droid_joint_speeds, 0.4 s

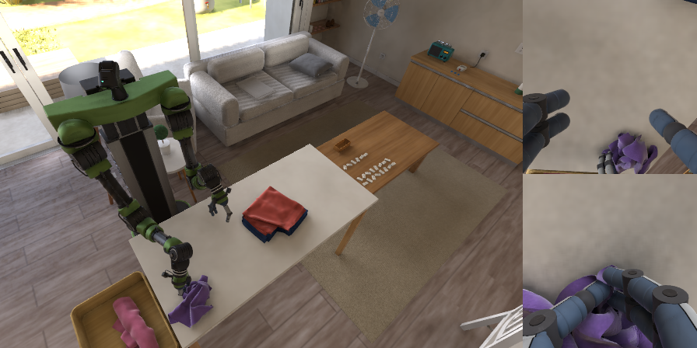R joints -13 31 79 -32 -86 -126, 673 -140 799, -1 1 -100, -71 71 2, 0, tips 0 -8 146, 12 2 147, -12 3 148. L joints -8 14 134 -9 -97 -158, 536 161 960, 22 -16 -96, 95 27 17, 70, tips 0 44 145, 12 -43 146, -12 -43 147. Torso joints 508. Base. Camera 1217 -205 2140, -49 45 -75, 62 78 5

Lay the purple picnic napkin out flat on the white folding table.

[0.00, 0.02, 0.04, 0.00, -0.05, -0.03, 1.00, 0.000, 0.000, 0.000, 0.000, 0.000, 0.000, 0.000, 0.000, 0.000, 0.00, 0.00, 0.00, 0.00, 0.00, 0.00, 0.44, 0.000, 0.000, 0.000, 0.000, 0.000, 0.000, 0.000, 0.000, 0.000, 0.000, 0.000, 0.000, 0.000]
